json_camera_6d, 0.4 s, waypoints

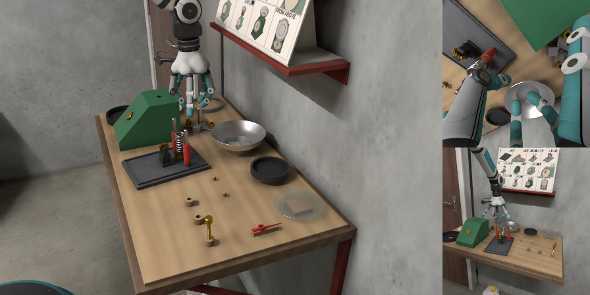R -77 -129 1123, 6 89 46, 96 -18 23, 36, tips 0 -26 146, 108 -35 134, 15 21 147, -15 21 147, -111 -36 131. Base. Camera 604, -1 -87 -50
{"arm": {"position": [-0.077, -0.129, 1.123], "rotation": [-0.287, -0.425, 0.858, 0.956, -0.181, 0.230], "gripper": 0.036, "thumb": [0.000, -0.026, 0.146], "index": [0.108, -0.035, 0.134], "middle": [0.015, 0.021, 0.147], "ring": [-0.015, 0.021, 0.147], "little": [-0.111, -0.036, 0.131]}, "base": [0.000, 0.000, 0.000]}

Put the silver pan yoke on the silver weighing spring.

{"arm": {"position": [-0.080, -0.165, 1.251], "rotation": [-0.011, -0.425, 0.905, 0.986, -0.154, -0.060], "gripper": 0.036, "thumb": [0.000, -0.027, 0.146], "index": [0.110, -0.036, 0.131], "middle": [0.015, 0.020, 0.147], "ring": [-0.015, 0.021, 0.147], "little": [-0.114, -0.037, 0.128]}, "base": [0.000, 0.000, 0.000]}
